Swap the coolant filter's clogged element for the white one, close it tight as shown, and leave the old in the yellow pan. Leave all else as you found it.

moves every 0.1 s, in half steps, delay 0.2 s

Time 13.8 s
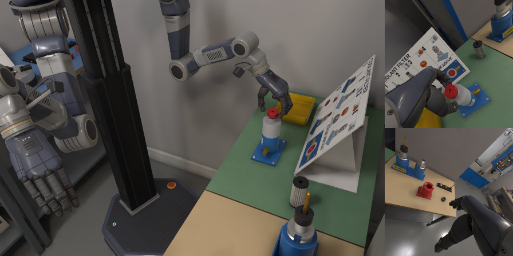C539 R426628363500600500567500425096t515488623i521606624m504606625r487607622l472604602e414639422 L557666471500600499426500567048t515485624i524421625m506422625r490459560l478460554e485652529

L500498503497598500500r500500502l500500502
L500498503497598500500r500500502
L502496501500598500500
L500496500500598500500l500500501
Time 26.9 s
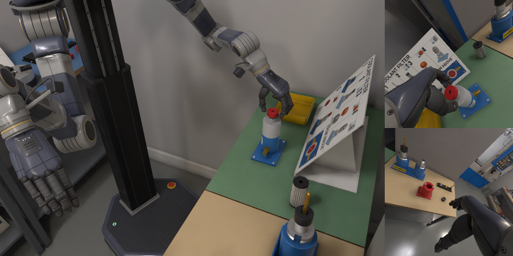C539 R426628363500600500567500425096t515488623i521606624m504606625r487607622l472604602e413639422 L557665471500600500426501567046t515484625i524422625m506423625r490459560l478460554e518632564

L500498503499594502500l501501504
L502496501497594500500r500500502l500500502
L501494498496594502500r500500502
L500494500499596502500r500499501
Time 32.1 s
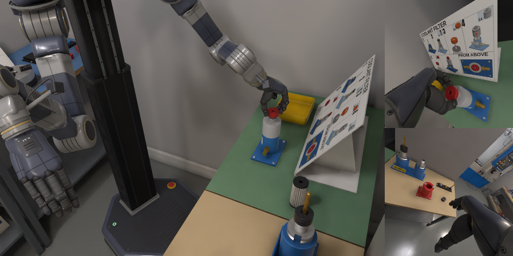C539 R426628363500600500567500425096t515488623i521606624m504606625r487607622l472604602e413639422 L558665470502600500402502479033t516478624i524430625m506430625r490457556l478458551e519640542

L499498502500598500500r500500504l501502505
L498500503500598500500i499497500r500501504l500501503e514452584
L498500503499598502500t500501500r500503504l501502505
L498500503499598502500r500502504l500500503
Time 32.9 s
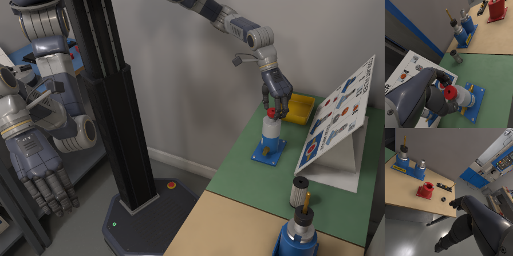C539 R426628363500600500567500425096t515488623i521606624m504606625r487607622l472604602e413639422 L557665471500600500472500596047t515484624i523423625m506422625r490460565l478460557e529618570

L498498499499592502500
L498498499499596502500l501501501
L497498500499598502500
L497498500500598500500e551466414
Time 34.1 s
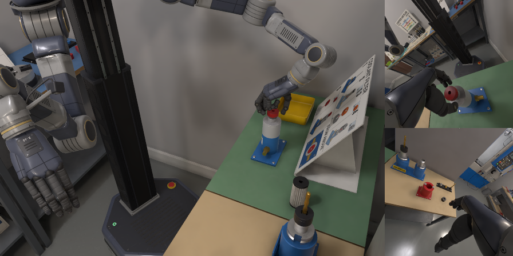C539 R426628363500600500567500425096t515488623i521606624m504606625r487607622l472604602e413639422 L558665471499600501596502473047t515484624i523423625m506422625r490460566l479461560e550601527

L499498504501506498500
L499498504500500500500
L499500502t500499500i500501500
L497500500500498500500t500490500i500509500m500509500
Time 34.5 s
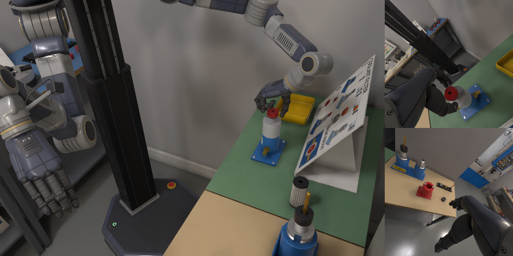C539 R426628363500600500567500425096t515488623i521606624m504606625r487607622l472604602e413639422 L557664472499600502583502444047t515484624i523423625m506422625r490460566l479461560e551598520

L497500500500494500500t500488500i500512500m500512500
L497500500498468499500t500488500i500511500m500512500
L496500502498430499500t500498499i500499499m500498499e501518544
L498500503500408500500t501490497i499502498m500500498r500500498l500499498
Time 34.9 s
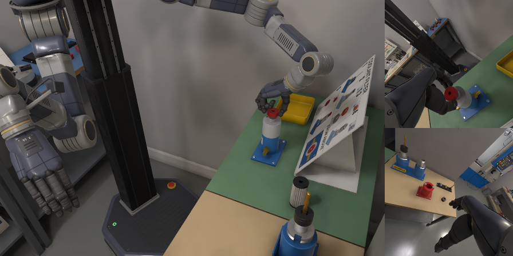C539 R426628363500600500567500425096t515488623i521606624m504606625r487607622l472604602e413639422 L558665471499600502586502448032t515478625i524431626m506431626r490460566l479461560e550599522

L498500503500402500500t502481495i499506498m500505497r500500497l500500497e491530575
L498500503500402500500t503480495m500508498r500500497l501500497
L496498502499402502500t504480495i499510498m499511497r500500497l501500497e475532590
L496498502500402500500t504480495i498511498r500500497
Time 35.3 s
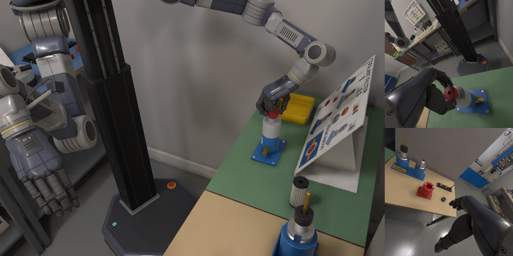C539 R426628363500600500567500425096t515488623i521606624m504606625r487607622l472604602e413639422 L557665471499600501599501515031t514476624i524431625m506429624r490460564l479461557e548605539

L496498502500400500500r500500497l500500498e459532589
L499498502498400499500m500510497r500500497l500500498
L499498502498402499500t504479494l500499498e451524576
L499498502498404499500
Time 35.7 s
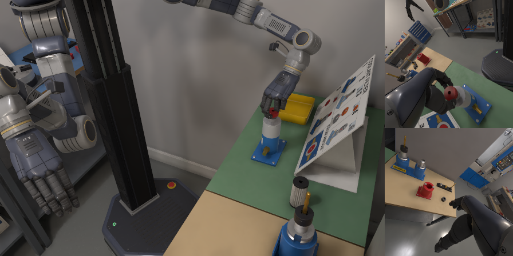C539 R426628363500600500567500425096t515488623i521606624m504606625r487607622l472604602e413639422 L557665471498600500569501573030t514476624i523432625m505430625r490460561l479461555e542610554

L499498502501410498500r500499498l500499498
L498500503501414498500
L498500503501414498500
L498500503501414498500i499511497r499499499l500499499
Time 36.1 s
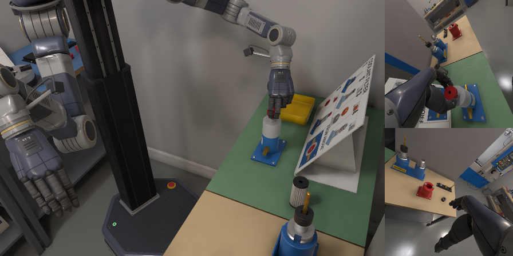C539 R426628363500600500567500425096t515488623i521606624m504606625r487607622l472604602e413639422 L557665471499600499495501600030t515476624i524431626m506430625r491460558l479459552e530616570

L498500503501410498500
L498498503501404498500
L500498503501400498500r500498499
L500498503501400498500
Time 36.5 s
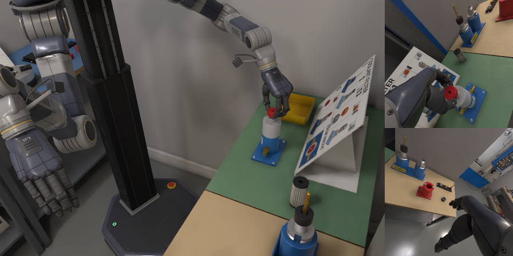C539 R426628363500600500567500425096t515488623i521606624m504606625r487607622l472604602e413639422 L557665470500600498433501574030t515475624i524431625m506430625r490459556l478458551e522628565

L500498503503402500500e498540406
L499500504503402500500e513522402
L498500503503400500500
L498498503503406500500e520500406
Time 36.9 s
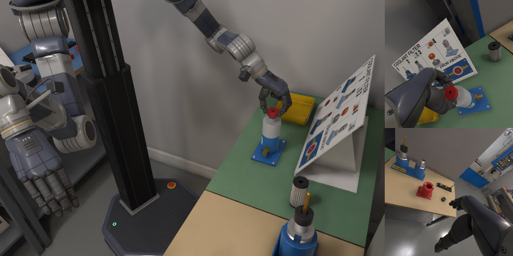C539 R426628363500600500567500425096t515488623i521606624m504606625r487607622l472604602e413639422 L558664470501600498400501508030t516476624i524432625m506431625r490457556l478458551e520638546

L498498503501444498500
L498498503500482500500
hold
hold
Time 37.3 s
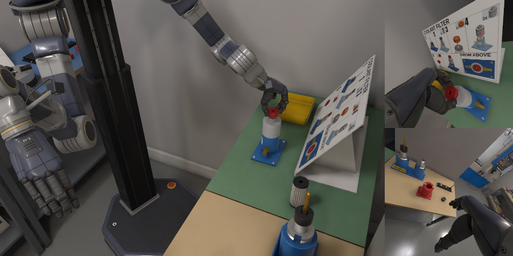C539 R426628362500600500567500425096t515488623i521606624m504606625r487607622l472604602e413639422 L558664470502600500410502456029t515476624i524432625m506431625r490457556l478458551e522638533

L498500503500504500500t501485496i498509498m500507498
L498500503500514500500t500495499i499503499m500502499
L499500504500548500500t500501500i500499500m500499500
L499500504500582500500t499502500i500498500m500498500e486500578
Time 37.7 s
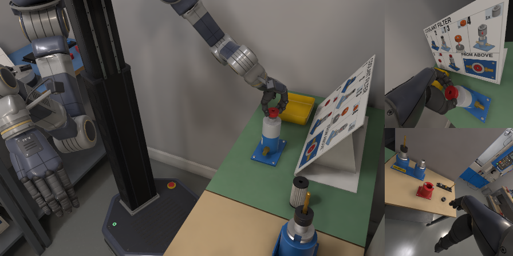C539 R426628363500600500567500425096t515488623i521606624m504606625r487607622l472604602e413639422 L558664471502600500410502457030t516476624i524431625m506431625r490457556l478458551e522638534

L499500504500596500500t499503500i500497500m500496500
L499498502500600500500t499503500i500496500m500496500e492478595
L498498499500600500500t499505500i500493500m500494500r500502504l500501504
L499498502499600502500r500501504l500501503e515446586
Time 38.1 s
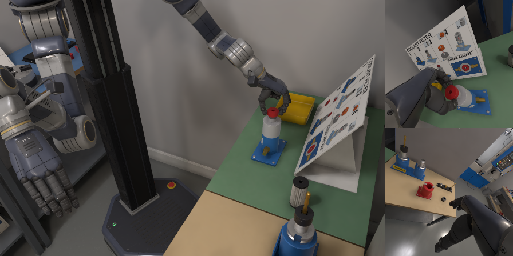C539 R426628363500600500567500425096t515488623i521606624m504606625r487607622l472604602e413639422 L558665471501600499400501507035t516479624i524428626m506428625r490457556l478458551e519638548

L499498502497600500500i500497500r500502507l501502505
L499498502497598500500m501499500l500500503
L499498502499594502500r500500504l500500503
L500498500497588500500r500500502l500500502
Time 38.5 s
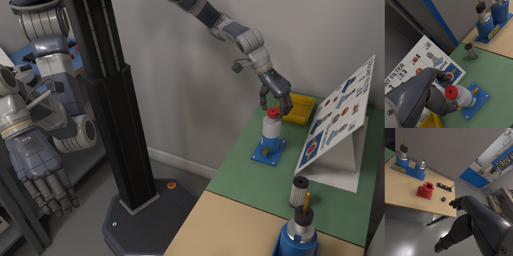C539 R426628363500600500567500425096t515488623i521606624m504606625r487607622l472604602e413639422 L557665471500600499440501580046t516484624i524422626m506423625r490459562l479460555e524623569

L500496500497586500500r500500502
L500496500497588500500l500500501
L498498499497592500500r500500501l500500501
L497498500497596500500
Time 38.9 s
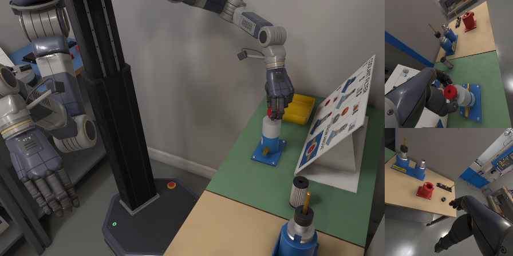C539 R426628363500600500567500425096t515488623i521606624m504606625r487607622l472604602e413639422 L557665471499600500504500600047t515484624i524422626m507422625r490460565l478460558e534612568

L499498502500598500500
L500500500500598500500e549470413
L500500500500598500500l501501501
L497498500500598500500
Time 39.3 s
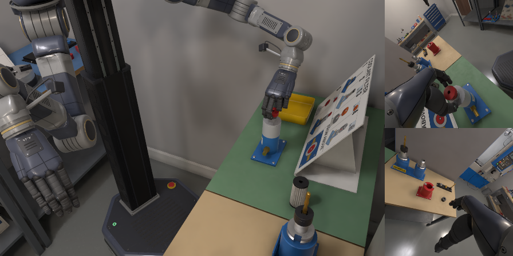C539 R426628363500600500567500425096t515488623i521606624m504606625r487607622l472604602e413639422 L557665471498600500563501578047t515484624i524422626m507422625r490460566l478460559e541610557

L494496501500598500500e526468404
L497498500500598500500
L499498502500598500500e511466412
L499498502501598498500
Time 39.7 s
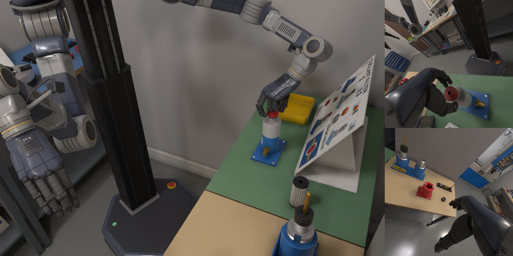C539 R426628363500600500567500425096t515488623i521606624m504606625r487607622l472604602e413639422 L557664471498600501600502504047t515484624i524422626m507422625r490460566l479461560e550601532

L499498502501576498500
L497498500500536500500
L498500503
hold
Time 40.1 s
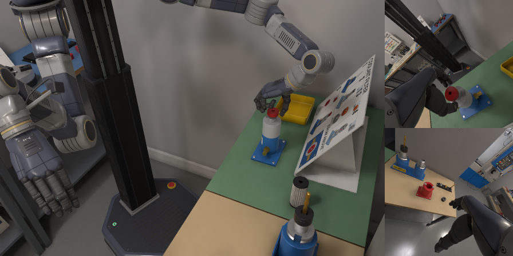C539 R426628363500600500567500425096t515488623i521606624m504606625r487607622l472604602e413639422 L557664471498600502585502447047t515484624i524422626m507422625r490460566l479461560e551597521

hold
hold
L500500500500496500500t500496500i499505500m500503500
L500500500500488500500t500488500i499513500m500511500
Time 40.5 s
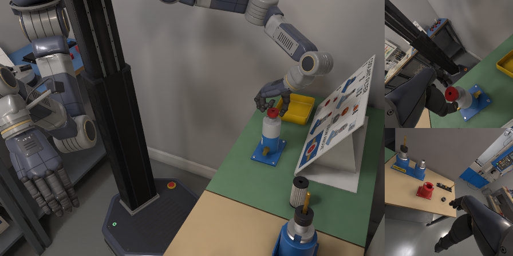C539 R426628363500600500567500425096t515488623i521606624m504606625r487607622l472604602e413639422 L557664472498600502583502444047t515484624i524422626m507422625r490460566l479461560e551597520

L500500503500454497500i500512500m500511501e502510521
L500500503500418497500t500493500i500506499m500510500
L499498504500404500500t501497499m500501499e496524571
L499500504499402502500t503488497i499507498m499504497r500500498l500500498
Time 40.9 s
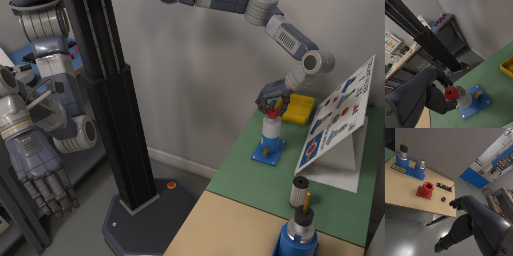C539 R426628363500600500567500425096t515488623i521606624m504606625r487607622l472604602e413639422 L557664471499600502594501466032t514478625i524431626m507431626r490460566l479461560e551600527

L500500503500400500500t504479495i498510498m499508497r500500497e482530588
L500498503500400500500t505477494i498512497m499510497r500500497l501500497
L498498503498400499500i498513497r500500497e465530595
L498498503498400499500r500500497l501499497
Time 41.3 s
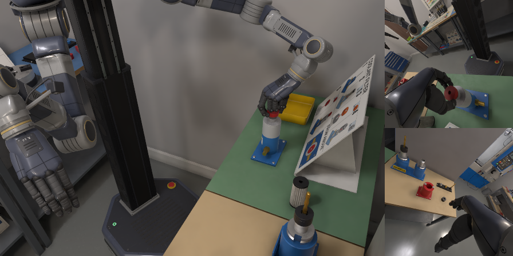C539 R426628363500600500567500425096t515488623i521606624m504606625r487607622l472604602e413639422 L557665471498600501592501540030t514476624i524431626m506431625r490460564l479461558e547606546

L498498503500400500500t504479494r500500497e454524583
L499498504500400500500
L498498503498404499500r500499497l500500498
L496498502498410499500e450536540
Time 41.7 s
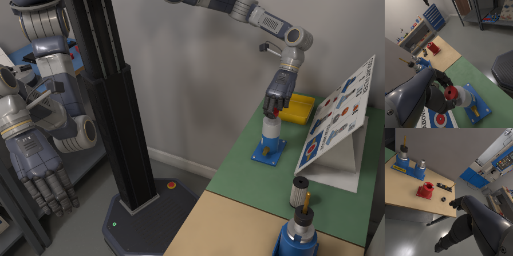C539 R426628363500600500567500425096t515488623i521606624m504606625r487607622l472604602e413639422 L557664471498600500548501588030t514476624i524431626m506431625r490460560l479460555e539610560

L498500503500412500500
L496500502501412498500m500510496r499499498l500499499e459546503
L496500502501410498500
L497500500500406500500
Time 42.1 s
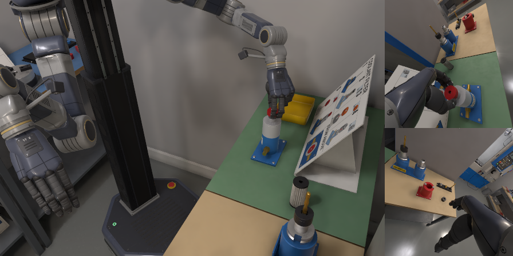C539 R426628363500600500567500425096t515488623i521606624m504606625r487607622l472604602e413639422 L557664471499600498479501598030t514476624i524431626m506431625r491459558l479460553e529617570

L499500502500402500500i498514496r500499499l500499499
L496498502501400498500
L496498502501400498500e493546409
L499500502503400500500
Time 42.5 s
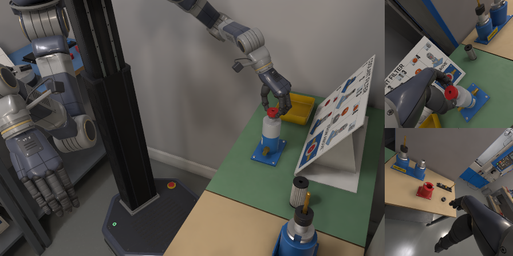C539 R426628363500600500567500425096t515488623i521606624m504606625r487607622l472604602e413639422 L557664471500600498415501553030t515476624i524431626m506431625r490458556l478459551e518635558

L499498502503400500500e518516398
L498498503501400498500
L496498502501422498500
L497498500501464498500
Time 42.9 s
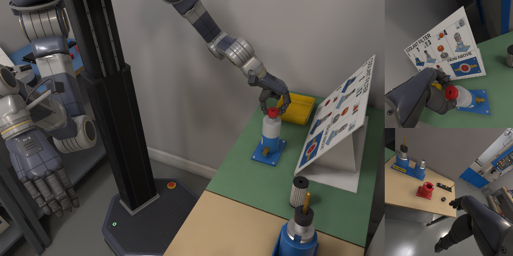C539 R426628363500600500567500425096t515488623i521606624m504606625r487607622l472604602e413639422 L558664471501600499402501480030t515476624i523431625m506432624r490458556l478458551e520639537

L497498500500492500500
hold
hold
L499498502502504501500t501489498i499507499m500504499
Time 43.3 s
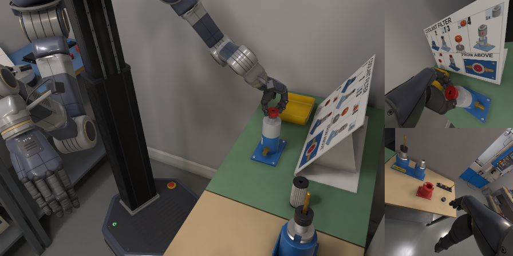C539 R426628363500600500567500425096t515488623i521606624m504606625r487607622l472604602e413639422 L558664471502600500411501455030t515476624i524431625m506432625r490458556l478458551e521639532

L499498502500514500500t499500500i500501500m500500501e505494513
L499498502500548500500t500501500i500499500m500498500
L499498504500582500500t500502500i500498500m500497500e485502577
L498500503500596500500t500503500i500496500m500496500
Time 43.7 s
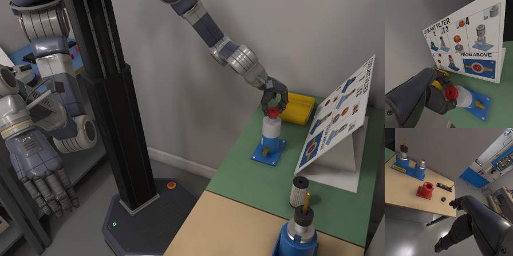C539 R426628363500600500567500425096t515488623i521606624m504606625r487607622l472604602e413639422 L558664471502600500409501459031t515477624i524430626m506431625r490458556l478458551e521639534

L499500502500598500500t500507500i500493500m500494500r500501502l500501501e487482591
L499498502497598500500t500505500m500495500r500503503l500501503
L499498502497598500500m500496500r500501506l500501503e515450586
L499500502500598500500r500501504l501501506
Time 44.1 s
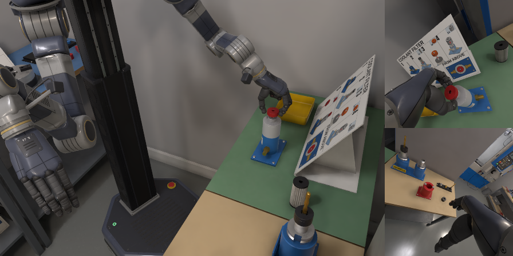C539 R426628363500600500567500425096t515488623i521606624m504606625r487607622l472604602e413639422 L557664471501600500406501535043t515483624i524424626m506425625r490458557l478459552e518635557

L499500504500598500500m501499500r500500503
L500498503499594502500r500500502l501501504
L502498501499590502500r500500502
L502496501497590500500r500500502
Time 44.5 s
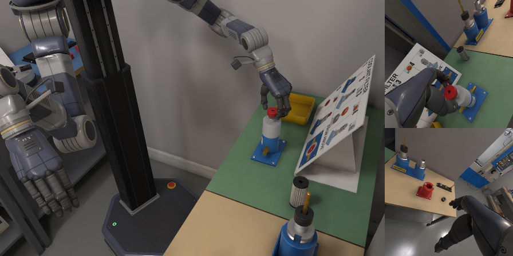C539 R426628363500600500567500425096t515488623i521606624m504606625r487607622l472604602e413639422 L557665471500600500456500590047t515484624i524422626m506422625r490460562l479460558e527620570

L503494500496590502500r500500502
L501496498499592502500r500500502
L500496500499596502500
L498498499499598502500
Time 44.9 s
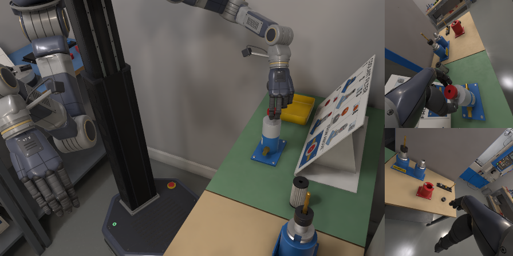C539 R426628363500600500567500425096t515488623i521606624m504606625r487607622l472604602e413639422 L557664471499600499523501597047t515484624i524422626m507422625r490460565l479461559e536612564

L498498499500598500500e547470413
L497498500500598500500
L497498500500598500500e534468404
L497500500498598499500
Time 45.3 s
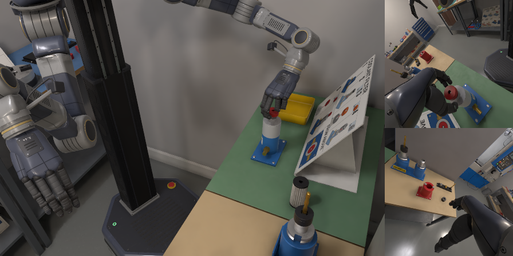C539 R426628363500600500567500425096t515488623i521606624m504606625r487607622l472604602e413639422 L557664471498600500583502555047t515484624i524422626m507422625r490460566l479461559e546607546

L499500502498598499500e518466408
L499500502501598498500
L499498502501598498500
L499498502500572500500e501478447
